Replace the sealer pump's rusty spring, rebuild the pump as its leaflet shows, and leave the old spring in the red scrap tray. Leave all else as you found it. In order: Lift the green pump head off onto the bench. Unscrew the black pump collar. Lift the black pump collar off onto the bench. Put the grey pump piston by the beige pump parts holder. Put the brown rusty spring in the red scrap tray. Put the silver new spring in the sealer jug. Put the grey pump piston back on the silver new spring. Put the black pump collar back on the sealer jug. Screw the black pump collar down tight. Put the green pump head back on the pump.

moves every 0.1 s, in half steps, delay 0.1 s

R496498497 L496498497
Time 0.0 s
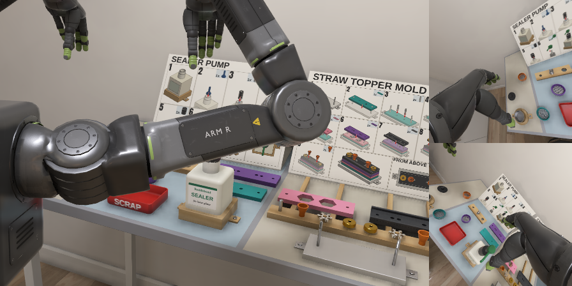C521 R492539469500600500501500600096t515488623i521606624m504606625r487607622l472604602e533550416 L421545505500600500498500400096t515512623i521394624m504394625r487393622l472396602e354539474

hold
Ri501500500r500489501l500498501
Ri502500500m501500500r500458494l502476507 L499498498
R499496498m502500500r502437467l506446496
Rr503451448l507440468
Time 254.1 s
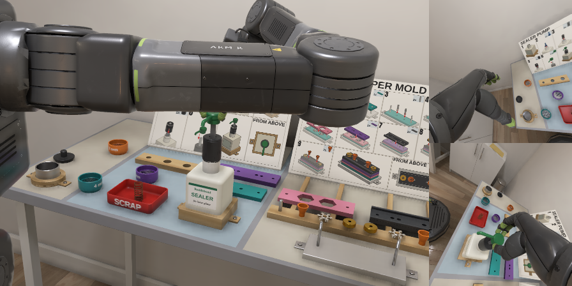C521 R502568469500600500418500557023t516527624i525564625m506565625r490543556l478542551e537528383 L421510505499600499498499400096t515512623i521394624m504394625r487393622l472396602e360510465

hold
hold
R497498499
Rt502527491i497486496m500486495
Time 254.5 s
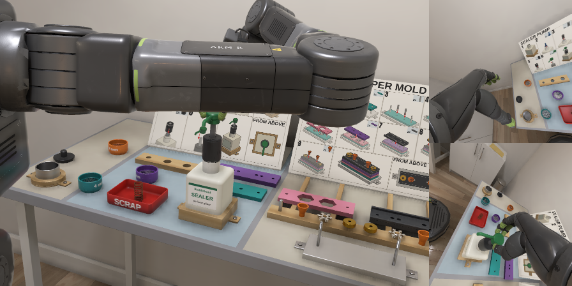C521 R502568469500600500418500557022t515527624i525564625m506565625r490543556l478542551e537528383 L421510505499600499498499400096t515512623i521394624m504394625r487393622l472396602e360510465

Rt501510498i499495499m500495499
Rt500499500i500501500m499500500
Rt500499500i500501500m499501500
Rt500499499i500502499m500502499
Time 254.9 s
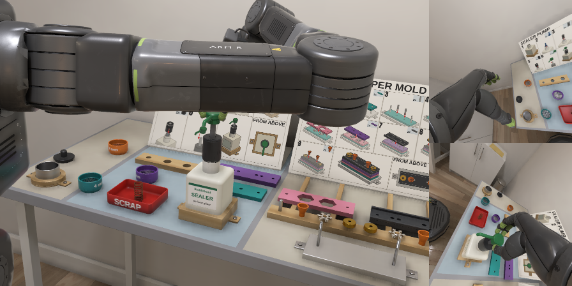C521 R502567469500600500418500557027t515524624i525566626m505567626r490543556l478542551e537528383 L421510505499600499498499400096t515512623i521394624m504394625r487393622l472396602e360510465

Rt500499499i500502499m500502499
Rt500496500i500506500m500505500r500499501l500499501
Rt500491500i499510500m500510500r500499502
Rt500487501i499514501m501514500r500500505l501498505
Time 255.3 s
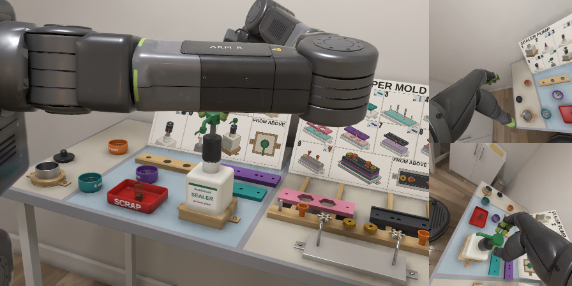C521 R502568469500600500418500557037t515520624i525572625m506573626r490542557l478541551e537528383 L421510505499600499498499400096t515512623i521394624m504394625r487393622l472396602e360510465

Rt500489501i499512501m501512500r500499504l501499504
Ri499507500r500499507l501499506
Rm500502500
Rr500499504l500499503
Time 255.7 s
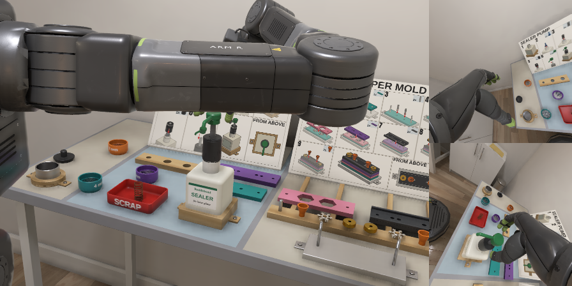C521 R502568469500600500418500557060t515509625i524584625m506584625r490541564l479539558e537528383 L421510505499600499498499400096t515512623i521394624m504394625r487393622l472396602e360510465

hold
Rr500500501l500500501
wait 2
R496478497t500497500i500504500m500503500
R496456497m500504500
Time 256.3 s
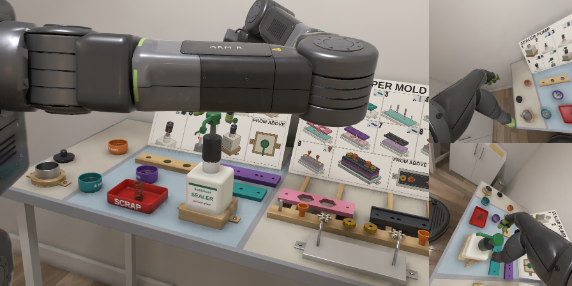C521 R502567469500600500418500557061t515508625i523585625m506585625r490540566l479539560e537528383 L421510505499600499498499400096t515512623i521394624m504394625r487393622l472396602e360510465

R499438498t500493500i500508500m500508500
R501434497t500497500i500503500m500503500
R506428495500502500500t501493500i500506500m500506500
R512428489500504500500t501496500m500504500
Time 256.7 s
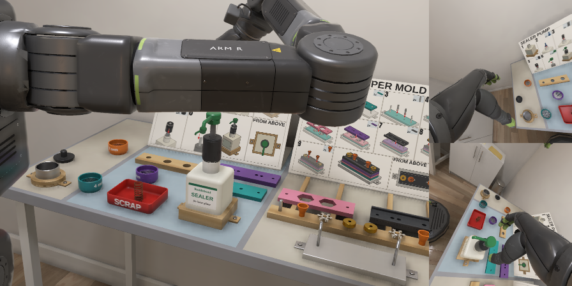C521 R503554469500600500418500558074t515502625i524592625m506591626r490540566l479539560e537528385 L421510505499600499498499400096t515512623i521394624m504394625r487393622l472396602e360510465

R521428484500506500500t500491500i500508500m500509500
R526434480500506500500t500497500i500503500m500504500
R526442477500508500500t500493499i500505500m500507500
R523454479t500493498i500508499m500508500
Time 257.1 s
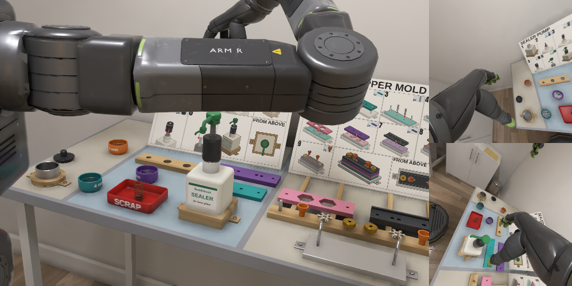C521 R508541465500600500421500561089t515494625i524599626m506599626r490540566l479539560e537527385 L421510505499600499498499400096t515512623i521394624m504394625r487393622l472396602e360510465

R513472486499504498500
R503488494
hold
R497498499500500500500
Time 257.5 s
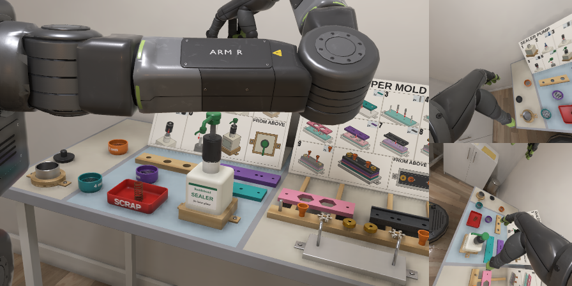C521 R510538464501600500422500563096t515488623i524606624m507606626r490540566l479539560e537527385 L421510505499600499498499400096t515512623i521394624m504394625r487393622l472396602e360510465

hold
hold
hold
hold
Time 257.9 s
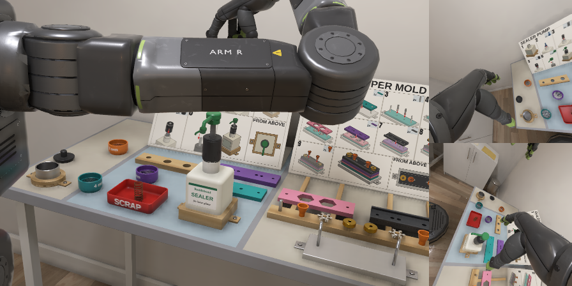C521 R510538464500600500422500563096t515488623i524606624m507606626r490540566l479539560e537527385 L421510505499600499498499400096t515512623i521394624m504394625r487393622l472396602e360510465

hold
hold
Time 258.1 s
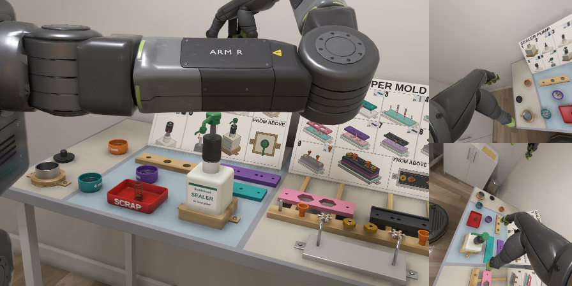C521 R510538464500600500422500563096t515488623i524606624m507606626r490540566l479539560e537527385 L421510505499600499498499400096t515512623i521394624m504394625r487393622l472396602e360510465

hold
hold
hold
hold
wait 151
done
